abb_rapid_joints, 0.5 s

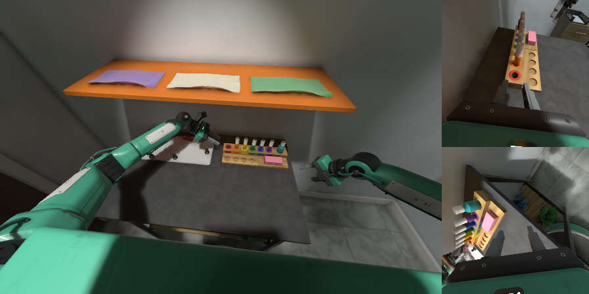R joints 42 76 -63 118 -106 48 85, 513 -342 95, 35 35 -87, -62 -61 -50, 50. L joints 53 30 -59 71 -73 63 -72, 684 81 88, 0 -81 -59, -100 1 -2, 32. Torso joints 661. Base. Head 6 49. Camera 133 7 669, 65 7 -75, 10 -100 0
T_ROB_R: MoveAbsJ [41.9,76.3,-62.7,117.6,-105.9,47.8,84.7], vmax, fine, tool0;
T_ROB_R: g_MoveTo 50.4;
T_ROB_L: MoveAbsJ [53.1,29.8,-59.3,70.5,-72.9,63.1,-72.3], vmax, fine, tool0;
T_ROB_L: g_MoveTo 32.2;
Set_torso [660.7];
Set_base [0.0,0.0,0.0];
Set_head [5.7,48.7];

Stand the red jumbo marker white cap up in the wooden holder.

T_ROB_L: MoveAbsJ [61.3,30.6,-68.1,69.7,-83.9,70.5,-66.1], vmax, fine, tool0;
T_ROB_L: g_MoveTo 27.8;
Set_base [0.0,0.1,0.0];
